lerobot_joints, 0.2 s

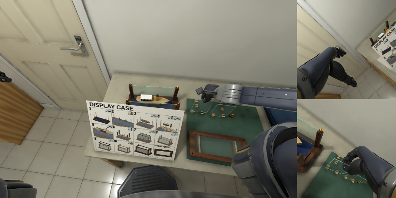R joints 76 94 -128 110 31 -41 88, 433 -362 958, -1 0 -100, 95 -30 -1, 0, tips 15 39 124, 24 52 125, 6 54 125, -10 41 59, -21 40 54. L joints 93 68 -43 101 99 -95 -26, 381 406 1232, 18 -11 -98, -85 49 -21, 96, tips 15 12 123, 21 -106 124, 4 -106 125, -13 -107 122, -28 -104 102. Torso joints 690. Base. Head -9 56. Camera 102 -11 1539, 54 -8 -83, -15 -99 0
{"right_j1.pos": 76.1, "right_j2.pos": 93.8, "right_j3.pos": -127.9, "right_j4.pos": 110.5, "right_j5.pos": 30.9, "right_j6.pos": -40.5, "right_j7.pos": 88.4, "right_grip.pos": 0, "right_thumb_x.pos": 14.5, "right_thumb_y.pos": 38.9, "right_thumb_z.pos": 124.1, "right_index_x.pos": 24.0, "right_index_y.pos": 52.5, "right_index_z.pos": 125.5, "right_middle_x.pos": 5.9, "right_middle_y.pos": 54.3, "right_middle_z.pos": 125.1, "right_ring_x.pos": -9.6, "right_ring_y.pos": 41.0, "right_ring_z.pos": 59.3, "right_little_x.pos": -21.2, "right_little_y.pos": 40.2, "right_little_z.pos": 53.5, "left_j1.pos": 92.5, "left_j2.pos": 68.2, "left_j3.pos": -43.4, "left_j4.pos": 101.3, "left_j5.pos": 99.1, "left_j6.pos": -94.8, "left_j7.pos": -25.8, "left_grip.pos": 100, "left_thumb_x.pos": 15.0, "left_thumb_y.pos": 12.0, "left_thumb_z.pos": 123.1, "left_index_x.pos": 21.1, "left_index_y.pos": -105.7, "left_index_z.pos": 124.2, "left_middle_x.pos": 4.0, "left_middle_y.pos": -106.2, "left_middle_z.pos": 125.3, "left_ring_x.pos": -12.5, "left_ring_y.pos": -106.9, "left_ring_z.pos": 121.5, "left_little_x.pos": -28.1, "left_little_y.pos": -104.4, "left_little_z.pos": 102.2, "t1.pos": 690.3, "forward.pos": 0.0, "left.pos": 0.0, "turn_left.pos": 0.0, "pan.pos": -8.5, "tilt.pos": 56.5}

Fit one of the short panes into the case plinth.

{"right_j1.pos": 74.1, "right_j2.pos": 97.8, "right_j3.pos": -125.8, "right_j4.pos": 110.3, "right_j5.pos": 37.1, "right_j6.pos": -40.1, "right_j7.pos": 86.8, "right_grip.pos": 0, "right_thumb_x.pos": 15.8, "right_thumb_y.pos": 45.8, "right_thumb_z.pos": 122.1, "right_index_x.pos": 23.3, "right_index_y.pos": 49.1, "right_index_z.pos": 124.1, "right_middle_x.pos": 5.8, "right_middle_y.pos": 52.0, "right_middle_z.pos": 124.0, "right_ring_x.pos": -9.7, "right_ring_y.pos": 41.2, "right_ring_z.pos": 59.2, "right_little_x.pos": -20.9, "right_little_y.pos": 40.1, "right_little_z.pos": 53.4, "left_j1.pos": 92.5, "left_j2.pos": 68.2, "left_j3.pos": -43.5, "left_j4.pos": 101.2, "left_j5.pos": 99.0, "left_j6.pos": -94.8, "left_j7.pos": -25.8, "left_grip.pos": 100, "left_thumb_x.pos": 15.0, "left_thumb_y.pos": 12.0, "left_thumb_z.pos": 123.1, "left_index_x.pos": 21.1, "left_index_y.pos": -105.7, "left_index_z.pos": 124.2, "left_middle_x.pos": 4.0, "left_middle_y.pos": -106.2, "left_middle_z.pos": 125.3, "left_ring_x.pos": -12.6, "left_ring_y.pos": -106.9, "left_ring_z.pos": 121.5, "left_little_x.pos": -28.2, "left_little_y.pos": -104.4, "left_little_z.pos": 102.2, "t1.pos": 690.4, "forward.pos": 0.1, "left.pos": -0.2, "turn_left.pos": 0.0, "pan.pos": -8.5, "tilt.pos": 56.5}
